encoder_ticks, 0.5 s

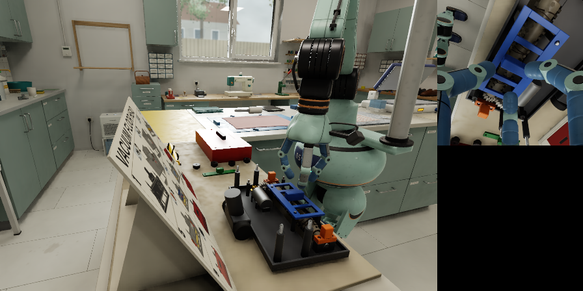R joints -41 28 106 -5 42 49, 361 316 117, 0 0 -100, 100 -8 0, 36, tips 0 -26 147, 23 13 146, -22 13 146. Torso joints 311. Base. Camera 690 705 353, -30 -90 -33, -95 31 2
1581,2363,3257,1988,2530,2610,36,0,-26,147,23,13,146,-22,13,146,311,0,0,2048

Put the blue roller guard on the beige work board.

1586,2401,3269,1983,2479,2610,36,0,-26,147,23,13,146,-22,13,146,311,0,0,2048
